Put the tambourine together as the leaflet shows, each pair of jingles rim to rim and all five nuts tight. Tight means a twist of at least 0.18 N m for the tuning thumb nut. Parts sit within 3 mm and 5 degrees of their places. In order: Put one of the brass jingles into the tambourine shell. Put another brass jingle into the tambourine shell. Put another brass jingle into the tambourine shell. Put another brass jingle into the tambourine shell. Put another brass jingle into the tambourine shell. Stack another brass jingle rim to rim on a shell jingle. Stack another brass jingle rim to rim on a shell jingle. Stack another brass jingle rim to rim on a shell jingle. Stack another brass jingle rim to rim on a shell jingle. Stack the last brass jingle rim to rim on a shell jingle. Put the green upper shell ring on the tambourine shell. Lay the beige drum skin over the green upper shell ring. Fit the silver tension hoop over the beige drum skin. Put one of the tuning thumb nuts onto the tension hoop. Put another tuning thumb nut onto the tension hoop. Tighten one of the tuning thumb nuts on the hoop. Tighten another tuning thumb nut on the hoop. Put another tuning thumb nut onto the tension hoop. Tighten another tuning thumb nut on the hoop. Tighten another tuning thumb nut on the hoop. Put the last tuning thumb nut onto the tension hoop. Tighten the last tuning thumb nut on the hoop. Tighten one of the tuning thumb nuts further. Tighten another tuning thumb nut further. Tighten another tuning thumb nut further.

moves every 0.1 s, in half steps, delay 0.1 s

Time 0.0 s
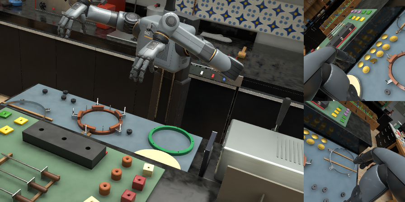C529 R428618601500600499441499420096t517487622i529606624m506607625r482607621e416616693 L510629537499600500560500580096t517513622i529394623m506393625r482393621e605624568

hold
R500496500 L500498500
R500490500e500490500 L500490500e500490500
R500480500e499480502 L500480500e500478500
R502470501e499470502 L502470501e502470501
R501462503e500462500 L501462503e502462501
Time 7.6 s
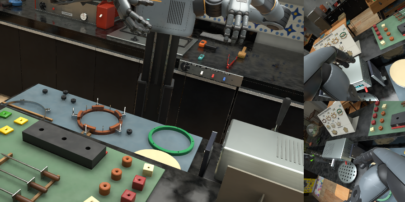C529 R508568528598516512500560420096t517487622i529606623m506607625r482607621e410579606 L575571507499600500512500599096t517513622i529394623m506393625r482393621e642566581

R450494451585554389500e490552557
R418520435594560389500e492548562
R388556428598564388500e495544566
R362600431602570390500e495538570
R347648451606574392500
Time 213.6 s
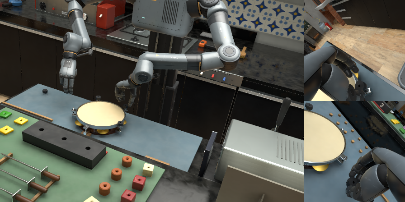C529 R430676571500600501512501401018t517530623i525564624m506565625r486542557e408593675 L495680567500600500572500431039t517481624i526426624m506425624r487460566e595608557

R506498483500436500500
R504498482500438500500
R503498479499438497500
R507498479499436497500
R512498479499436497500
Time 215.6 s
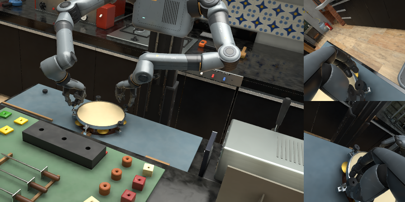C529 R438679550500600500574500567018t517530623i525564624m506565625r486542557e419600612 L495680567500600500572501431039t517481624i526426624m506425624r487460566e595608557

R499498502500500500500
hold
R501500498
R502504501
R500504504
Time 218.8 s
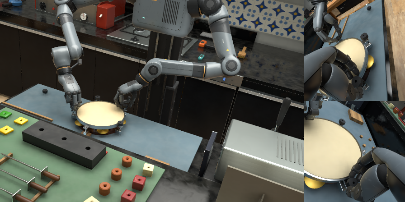C529 R438683551500600501552501415018t515530623i525564624m506564624r486542557e407600651 L495684566500600500597500524029t516475623i526430625m506430625r487460566e607629584

R504500500499586502500 L500500500498450499500t500500501
R504500500499596502500 L503500499498446499500t500499500
R503500497498602504500t503509498m500494498 L503500497497442501500
R503500497500604504500t503508498m500495498 L503500499497442501500t500497500i500503500m500501500
R503498497501590503500t501504499i500499500m500498499 L501500498500450500500t500494500i499507500m500505500
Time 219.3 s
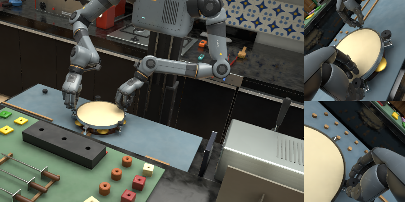C529 R438683551501600500469501405018t515530623i525564624m506564624r486542557e425624662 L494684566500600500574500567032t517477624i526429625m506429625r487460567e601638602

R503498497501566503500t499500500i500501500m500501500 L501500498500462500500
R502498496501524503500t499499500m500501500 L500500500498496499500t500499500i499506500m500505500
R502496501501478503500t500498500i500501500m500501500 L498502499499536497500t500500499i500504499m500505500
R502498501501438503500t500498500i500502500m500502500 L498502499501572498500t501495499m500501500e547470420
R501502503500412500500t500496500i500504500m500504500 L499500502501602498500t501490498i500503499m500501499r500500498
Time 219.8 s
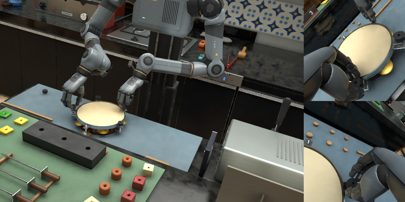C529 R439682551500600500440500420022t515528623i525566624m506567625r486542557e433631660 L494684566500600500569500572022t517476624i525438625m506437625r487460567e600638601

R501502503501402498500 L501500503501614498500t501487497i500505498m500502498r500500497
R500500500501402498500t500497500m500502500r500499502e404406490 L503500499502612501500m500503498
R498500499499408497500t501498500r500499504 L503498499504604500500t499490498i500505499m500504499r500500497
R493502501499416497500r500499505 L501498498504596500500r500500497
R492502503501420498500t501499500i500501500r500499506 L501498498503592499500m500504499r500500497
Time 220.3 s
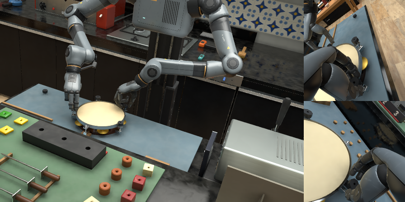C529 R439682551499600500517500401029t515524623i526569624m506570625r487541559e414612659 L495684567501600499599499489017t518471623i525439624m506436624r487460563e606621572

R493500501501424498500r500499505 L503498497503590499500r500500497
R493498501501424498500t501500500r500499504 L501498498504590500500
R496498500501420498500 L501498498503594499500r500499497
R501498498501410498500 L501498498503604499500
R501498498501398498500 L501498498503614499500
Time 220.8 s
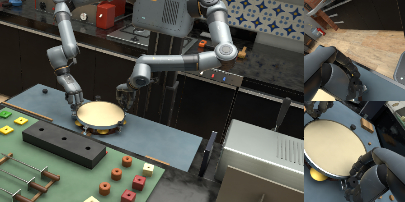C529 R438682551499600500579501438031t517523623i526570624m506570625r487540566e406597643 L496684567500600499557499418017t518471624i525440624m506437624r487459559e589606554

R501498498501394498500 L501498498503618499500t499491497r500499499
R502498496501394498500 L501496498503620499500
R503498499503396499500 L501496498501620498500
R502498501503402499500t500504500i500497500m500496500r500500501 L501496498501612498500t499494499i500503499m500503499e412476511
R502498501502420501500t500505500i499492500m500495500 L500496500501590498500t500498500i500501500m500501500
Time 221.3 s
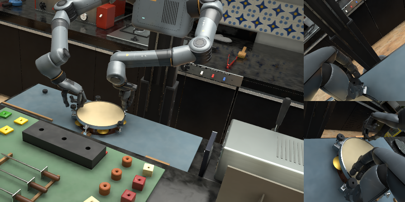C529 R438682550500600499595500530031t517523623i526570624m506570625r487540566e414602622 L496684566499600500453500412017t517472623i525440624m506436624r487458557e562603553

R502498501502452501500i499494500m500495500 L500496500499556497500t501500500i500499500m500499500
R502498501502498501500t500504500i500496500m500495500 L501498503499502497500t501501500i500498500m500498500
R502500501502542501500t500499500i500500499m500499500 L502498505500452500500t500501500i500497500m500498500
R501500503501576503500t500504499i500498499m500499499r500500499e467496553 L502500505499414502500t500502500i500497500m500497500
R503500503501596503500t501508498i500496499m500498498r500500497 L500500504499392502500t500504500i501492500m500495500r500501503
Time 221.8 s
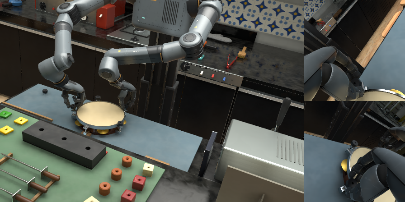C529 R438682550500600500586500551021t516527624i525564624m506564625r487540567e417602616 L496684566500600500431500427022t517474624i525438625m506435624r487458557e556601554

R504500502500602500500t501510497i500496499m500496498 L500500504500382500500t500504500r500501505e594516490
R502498501498604499500t501508498r500500497 L500500504500382500500t500502500r500502506
R502498501500604500500t501508498i500497499m500495498r500500497 L499500502499382502500t499500500r500501506
R502500501499600502500m500495499r500500497e475472574 L499500502498386504500
R501500503497590501500i500496500r500500497 L499500502500396504500t500499500r500500503
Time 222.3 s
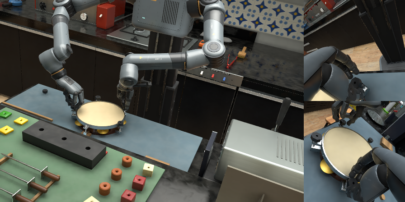C529 R438682551499600501592501460018t516530623i525563624m506565624r487540563e408600638 L495684567501600499532499405032t517478624i526430625m506430624r487460564e582606553

R501500503498580499500r500500497e499508561 L497502501501406503500
R502500501498578499500m500494498 L495502502499412502500
R502502501498578499500i500495499m500493498r500501498e530562564 L494500504499412502500
R502500501497580501500r500501498 L495498502498410504500
R502500501499586502500t501508498m500494498 L497498501497402503500e538592611
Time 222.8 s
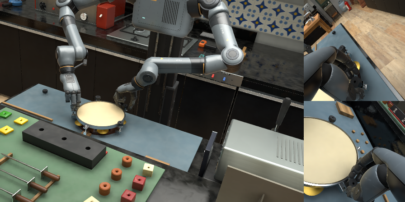C529 R439682551501600501536501407017t516530623i525562624m506565625r487540559e409604654 L495684567501600501594499466031t517477624i526430625m506430624r487460566e602612562

R502500501499592502500r500501499 L498498499497396503500
R500500500501598503500 L498500499497390501500
R500500500501602503500t502507499i500497499r500501499 L499500497497384501500t500498500i500501500m500501500
R500500500501588503500t501503499i500499499m500497499 L499500497496398500500t500494500i500505500m500505500
R500500500501566503500t500499500i500501500m500501500r500499500 L501498498496422500500
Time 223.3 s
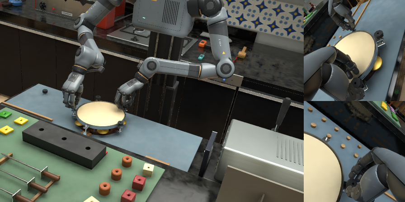C529 R439682551501600500451501413016t516530623i525562624m506565625r487542557e431629661 L494684566500600502580499561030t517477624i526430625m506430624r487460566e602636596

R501500498501540503500t499498500r500499501 L501498498496454500500t500499500i500505500m500505500
R501500498501516503500t499498500i500502500m500502500 L498500499498482499500i500505500m500505500
Rt500497500i500502500m500502500 Lt501496499i500501500m500501500
R500502500t500496500i500504500m500504500 Lt501492498i500501499m500501499r500500499
Ri501506500r500499504 Lt501488498i500502499m500501499r500500497
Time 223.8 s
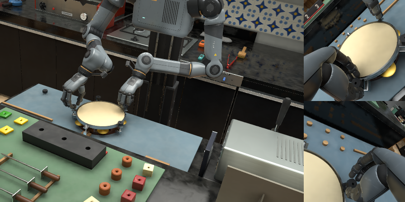C529 R439682550500600500425500433022t516528623i525564624m506567625r487541557e440635657 L495684566500600501551500586022t516475624i525437625m506437625r487460566e595641608

Rt501497500r500499505 Lt502487497i500503499m500503499
Rr500499506 Lm500503499r500500497
R500500500500494500500r500500505 L498498499500508500500i500504499r500500497
R500502500500474500500r500500504e472484514 L498498499500530500500r500500497e526488468
R498502499500450500500t500499501 L497500501500558500500r500500497
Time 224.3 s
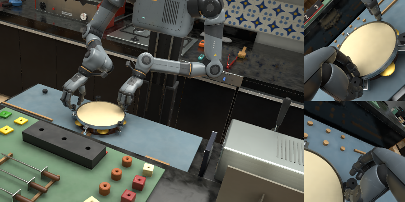C529 R439682551500600500429500430030t517524623i526570624m506571625r487540565e437634658 L495684566500600500556500583019t516472623i525437624m506437624r487460562e597640605

R498502499500424500500 L497500501500590500500t500489498r500500497
R499502502499406497500 L498500504501608498500e549430371
R497500501499402497500 L499500502503612499500
R497500501499406497500 L500500500504608500500m500504499r500499499
R496500500499412497500 L502500501504600500500
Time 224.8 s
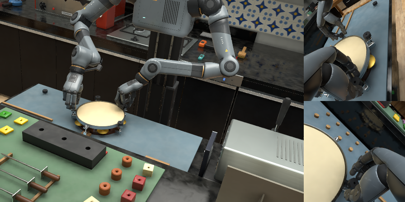C529 R439683551499600501490501401031t517523624i526570624m506571625r487540566e421620661 L495684567501600499598499519018t516471624i525437624m506437624r487460558e606627580

R495498502499420497500 L502500501503592499500
R493496501501424498500 L504500502503588499500t501490497r500499499e445428423
R493498501501426498500 L504500502503586499500
R496496500499426497500 L504498502504586500500
R500496500501420498500 L504498502503592499500
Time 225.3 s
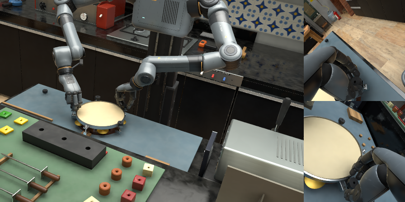C529 R438683551499600500562501422031t517523624i526570624m506571625r487540566e406597648 L495684567500600499577499437018t516471623i525437624m506437624r487458557e595605555

R503496499501408498500 L504498502503606499500
R503494499502398496500 L504498500501616498500
R501494498502394496500 L503498499501618498500
R501496498501396498500 L503498497501616498500
R503498499500396500500 L503498497501616498500e403480511
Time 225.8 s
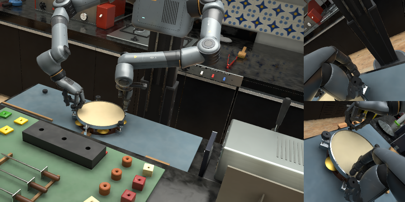C529 R438683551500600500600500507031t517523624i526570624m506571625r487540566e413601624 L495684567499600500477500403018t516471623i525437624m506437624r487458557e565602552

R503496499500408500500t500506500i500495501m500494500 L503496497499604497500t500495499i500502499m500502499
R503496499502428501500i499491501 L503496497498582499500t500499500i500499500m500501500
R503496499502466501500t500506500i500495500m500494500 L503498499498538499500t500501500m500499500
R502498501502512501500t500505500i500499499m500500499 L502498501498484499500t500501500i500498500m500498500
R500498500499554502500t500501500i500495499m500498499e476496535 L501500503498436499500t500501500i500497500m500497500
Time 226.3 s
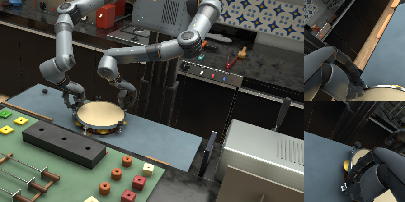C529 R438682551500600500579500561020t517528624i525565625m506566626r487540566e418602614 L496684566500600500421500438022t516474624i525436624m506436625r487458557e554599554

R502500501499584502500t501504499i499493499m500496499r500500499 L501500503497404501500t500501500i500497500m500497500e564512485
R502500501500598500500t501508497i499490498m500494498r500500497 L500502504499388502500t501503499i500496500m500496500
R502498501500604500500t502510497m500494498 L500502504499382502500t501503499
R502500501500604500500r500500497 L499500502499380502500t501502500m500498500r500500502e610512495
R500500500500604500500r500500497e470474581 L497500501499380502500i500499500m500499500r500501505
